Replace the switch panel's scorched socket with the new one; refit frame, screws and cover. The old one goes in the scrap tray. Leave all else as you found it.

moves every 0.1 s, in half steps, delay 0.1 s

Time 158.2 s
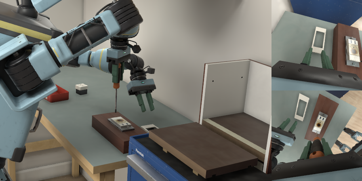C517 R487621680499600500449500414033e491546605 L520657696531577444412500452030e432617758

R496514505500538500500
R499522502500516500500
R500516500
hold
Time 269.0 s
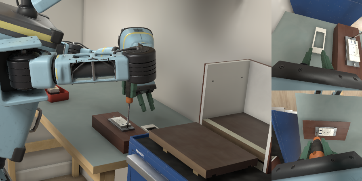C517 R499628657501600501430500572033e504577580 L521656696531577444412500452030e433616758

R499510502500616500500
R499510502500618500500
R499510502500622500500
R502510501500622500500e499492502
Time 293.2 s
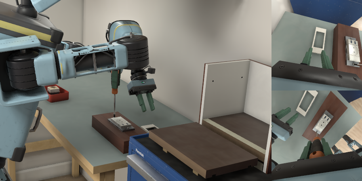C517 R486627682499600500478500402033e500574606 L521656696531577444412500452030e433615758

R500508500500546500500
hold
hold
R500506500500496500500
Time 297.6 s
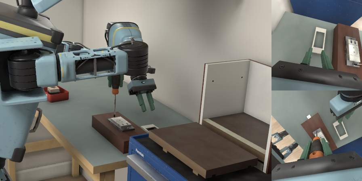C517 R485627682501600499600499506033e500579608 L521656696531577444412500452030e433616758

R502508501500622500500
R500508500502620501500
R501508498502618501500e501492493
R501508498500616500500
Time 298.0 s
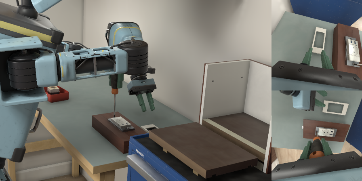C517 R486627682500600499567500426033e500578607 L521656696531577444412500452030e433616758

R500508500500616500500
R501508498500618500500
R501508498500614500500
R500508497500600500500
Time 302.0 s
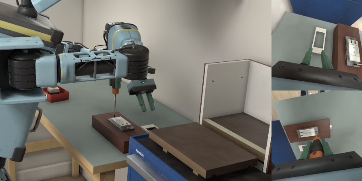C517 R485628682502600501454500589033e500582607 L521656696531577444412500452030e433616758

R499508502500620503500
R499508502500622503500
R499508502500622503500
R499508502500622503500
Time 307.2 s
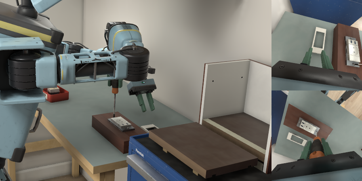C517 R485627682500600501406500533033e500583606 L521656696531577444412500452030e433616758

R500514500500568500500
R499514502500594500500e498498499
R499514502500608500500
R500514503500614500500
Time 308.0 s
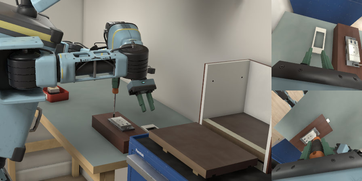C517 R485627682501600500503500600033e500582607 L521656696531577444412500453030e433615758

R500516500499620502500
R502514501499622502500
R502514501499622502500
R501514498499622502500
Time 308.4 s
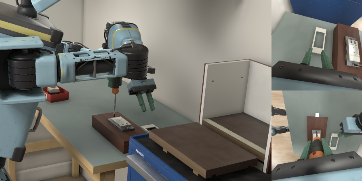C517 R485627683501600500579499561033e500582608 L521656696531577444412500452030e433615758

R501514498499622502500
R501514498500622503500
R501514498500622503500
R500514497500622503500
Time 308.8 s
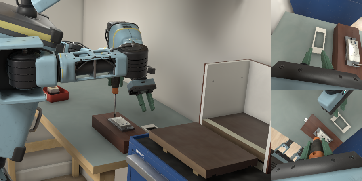C517 R486627683501600500597499477033e500581608 L521656696531577444412500452030e433615758

R498514499500618503500
R498514499500618503500
R501512498499618502500
R501510498500616500500
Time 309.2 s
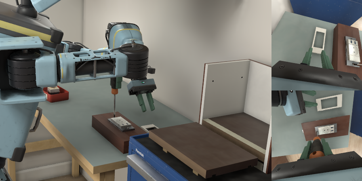C517 R486628682500600500544500410033e500581607 L521656696531577444412500452030e433615758

R501510498500616500500e502496494
R500510497500610500500e502494494
R500510497500594500500
R500508497500568500500
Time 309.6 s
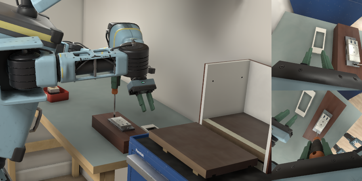C517 R485628682500600501463500407033e500580606 L521656696530577444412500452030e433616758

R501508498499534502500
R501508498499512502500
hold
hold
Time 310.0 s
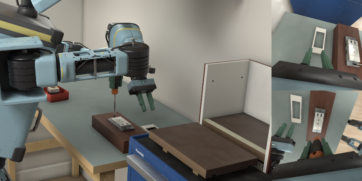C517 R485628682500600501437501422033e501580606 L521656696531577444412500452030e433615758

R500502500498470499500
R500496500498436499500
R500494503497410500500
R502494501499394502500
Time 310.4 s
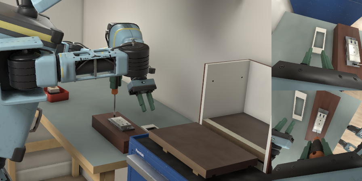C517 R485628682500600501456501410033e500580606 L521656696531577444412500452030e433616758

R500494500500386500500
R499500502500386500500
R499500504500386500500
R500500503500386500500
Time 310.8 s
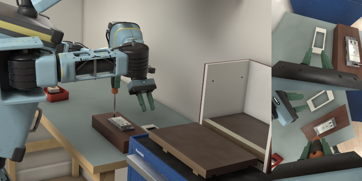C517 R486627682499600500536500407033e500581607 L521656696531577444412500452030e433615758

R499506502500398500500
R497512500500414500500
R498512499500444500500
R500510500502476501500
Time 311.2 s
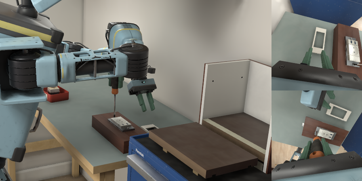C517 R485628682500600499590499456033e500581608 L521656696531577444412500452030e433615758

hold
hold
R500508500500532500500
R500508500500566500500
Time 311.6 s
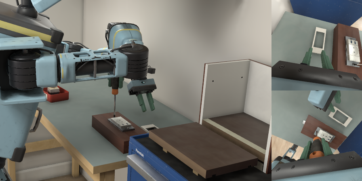C517 R486628682500600499594500467033e500582608 L521656696531577444412500452030e433616758

R500508500502594501500
R501508498502610501500
R501508498502616501500
R501508498502616501500
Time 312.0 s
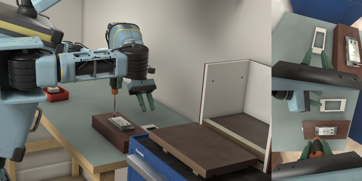C517 R486628682500600499566500425033e500581607 L521656696531577444412500452030e433616758

R500500500500482500500
hold
hold
hold
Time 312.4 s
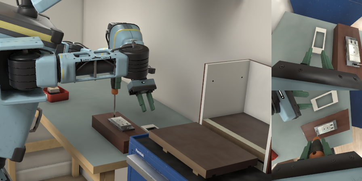C517 R486628682500600500543500410033e500582607 L521656696531577444412500452030e433616758

R500500500500498500500
R500498500
R500486500500498500500
R500472500
R500452500503496500500
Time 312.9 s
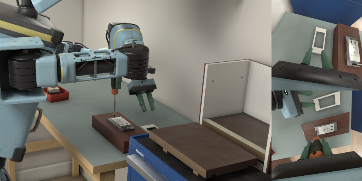C517 R486628682499600500547500411033e500582607 L521656696531577444412500452030e433616758

R501440496506490500500
R506476490513472506500
R516496485526454510500 L500502500
R521504479538440512500 L497490500
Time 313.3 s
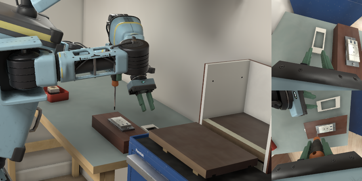C517 R486619681498600505556505417033e501578604 L520656696531577444412500452030e433615758

R521504476545432510500 L491472498
R520502475550428504500 L482448500
R520500475552430498500 L475430502
R520500475555434492500 L470412503
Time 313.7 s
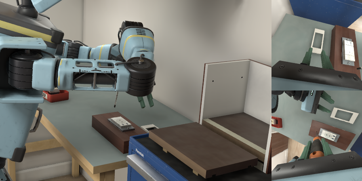C517 R490620677485595529583528452033e505590585 L519652696531577444412500452030e432613760

R522500474559436487500 L464402498497500500505
R522498474561442484500 L452402488490500496500
R521498476561446482500 L439412476481500491508
R518498479555456479500 L425430461469502484500
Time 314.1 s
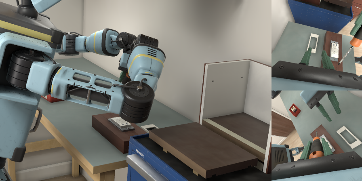C517 R495619672471578555595529510033e502605568 L512633696532576443412500452035e428606766

R516498482546466481500 L417446449462502480507
R509498487530476487500 L427462447462500480500
R507498492521486492500 L444472449468500482500e450522515
R503500497511494496500 L473492458479500490500e479516503
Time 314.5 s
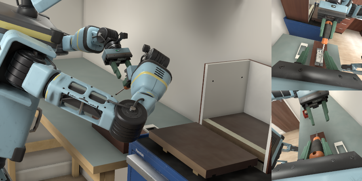C517 R498619667460558571589504546033e497615559 L494617686541554426412500452050e414609773

L497506470
L504506483497502497500
hold
R500500500
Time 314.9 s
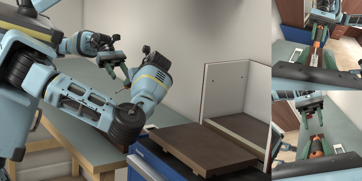C517 R499619666460555573587500549033e496616559 L491617679543544421412500452050e412612773

hold
L501502498
L508506488499498502500
L517510475
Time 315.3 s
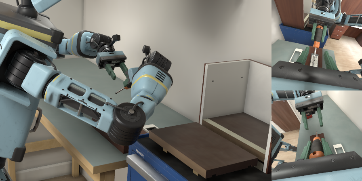C517 R499619666459555573587500549033e496616559 L491617679543544421412500452050e412612773

L524518463502498501500
L527522457
L522520463
L515514476
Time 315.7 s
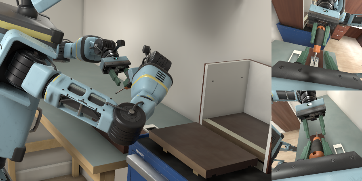C517 R499619666459555573587500549033e496616559 L496621671543545422413499451050e419615768

L506508490
L503502497
hold
L500500500500500500460
L500500500500500500460
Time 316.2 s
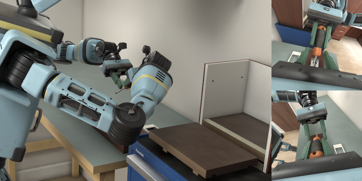C517 R499619666459555573587500549033e496616559 L498622669543545422413500451050e422617766

L500500500500500500460
L500500500500500500471
hold
hold
R500500500500500500519
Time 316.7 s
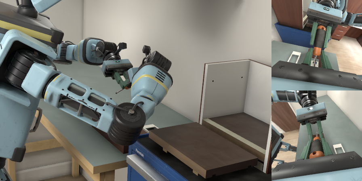C517 R499619666460555573587500549033e496616559 L498622668543545422413499451026e422617766

hold
hold
hold
hold
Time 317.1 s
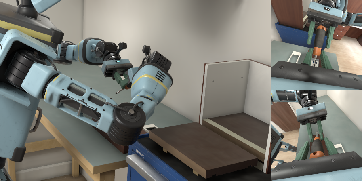C517 R499619666460555573587500548052e496616559 L498622669543545422413500451026e422617766

hold
R502496494
R509488484
R519474466
R531460450
R545458439498500499503 L500502506500496500500
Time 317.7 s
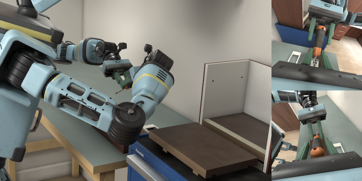C517 R500617664460555573587500549052e496614556 L498622669543545422413500451026e422617766

R560466438494500498500 L504506517500490503500
R564502463488500495507 L508512533502480507500
R564552508482500490500 L512520553504470511500
R560588541476500487507 L515528571504458514500
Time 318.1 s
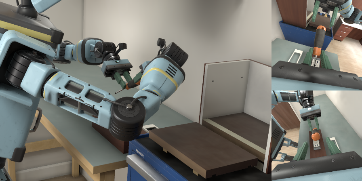C517 R513610651461559571588500548062e497609552 L499624672548546426417498445026e420616767

R560596553475500486500 L519532588504448517500
R559598551476500485506 L518534595504444520500
R556600551478500486500 L517534597504442520500e474498512
R542602555481502489503 L515534598504440520500e482498508
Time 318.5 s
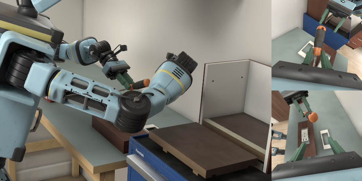C517 R526630660467574559587500549075e501609567 L503631690565556448442491419026e412616771

R518600561485502490500 L515538601506440521500e490502502
R497594561491500492500 L514538600506440521500e500504497
R483580556 L512536598506440521500
R479564545 L511538600506440521500
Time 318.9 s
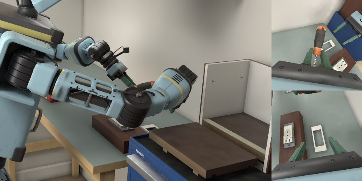C517 R531651672472581551587500549078e500612583 L506638712572567481485489402026e410616772

R484540531 L511536600506440521500
R491522516 L508540597506442521500
R496510507 L506548590507444519500
L504562575505454515500
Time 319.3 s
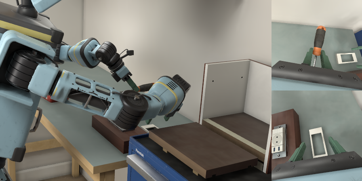C517 R528660679472582550587500549078e498616589 L508647733561578514530494405026e413618770

R500500500 L502578549504470511500
L500582527502484507500e503522487
L501578508500494503500
L500560500
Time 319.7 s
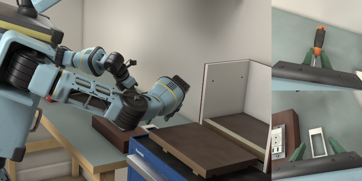C517 R528661680472582550587500548078e498616589 L509662745548582531553500415026e415622766

L500542497
L500524497
L498518499
L498512499
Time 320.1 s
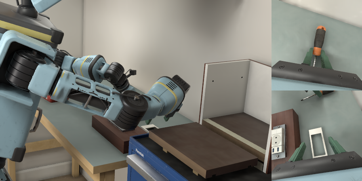C517 R528661680472582550587500548078e498616589 L509671746548582531554500416026e414626765

hold
hold
R499514502 L500504500500500500524
R499530502
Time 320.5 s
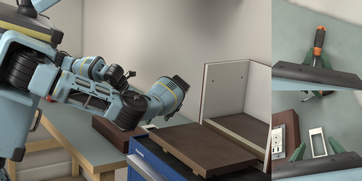C517 R528661680472582550587500548078e498616589 L509673745549582531554500416026e414626765

R499546502
R500550500500502500500 L501498498
R498544499 L498488499
R498530499 L498474499
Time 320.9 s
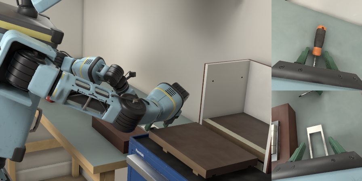C517 R527668680472582550588500548078e497620590 L509674745549582531554500416050e414627765

R500514500 L499460502
L500454500
L502462501
L502474501
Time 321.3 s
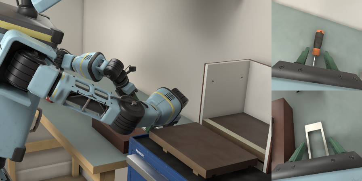C517 R527673680473582551588500548078e496621591 L509667745549582531554500416050e415624766

L500486500
hold
hold
R500500500500500500460
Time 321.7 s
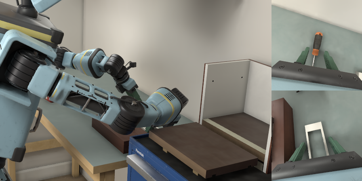C517 R527673680473582551588500548078e496621591 L509662745549582531554500416050e415623766

R500500500500500500460
R500500500500500500460
R500500500500500500460
R500500500500500500490
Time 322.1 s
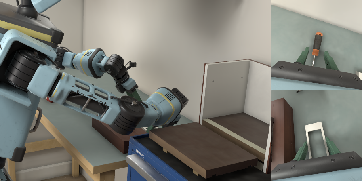C517 R527673680473582551588500548059e496621591 L509662745549582531554500416050e415623766

R500500500500500500490
R500500500500500500490
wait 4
R500486500 L494490498500500500504
R500470500 L486476495500500500515
R500448500 L474458490
R497430500 L465446488499500502511
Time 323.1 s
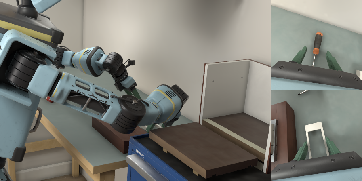C517 R527670680473582551588500548059e497620590 L507660745549582531554500416066e414622767

R484414497 L461442487
R464414493 L464446487500500500504e491474516
R431444482 L472460489
R405478475 L481474491
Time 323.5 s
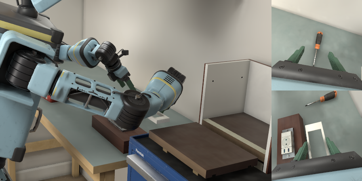C517 R522652679473582551588499547059e499615585 L499647742549582531554500416081e412618770

R390498473 L490488496
R392502475 L497496500
R408508478
R429512484
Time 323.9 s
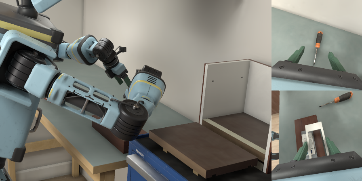C517 R499651673473582551588499547059e498618572 L497645741549582531554500416081e411616771

R460518491
R484522497500498500500
R496514499
hold
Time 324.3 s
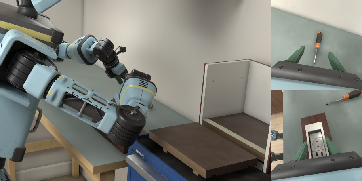C517 R492654671473582550588500548059e496621568 L497645741548582531554500416081e411616771

hold
R500502500
hold
R500502500
R501506498
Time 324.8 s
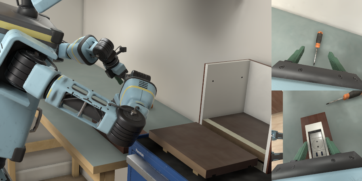C517 R492655671473582550588499548059e496622568 L497645741548582531554500416081e411616771

R501510498
R500510500
R500510500
R500510500
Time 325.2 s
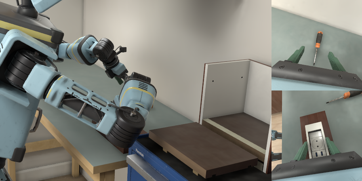C517 R492657671473582550588500548059e496622568 L497645741548582531554500416081e411616771

R500510500
R500508500
R500510500
R500510500
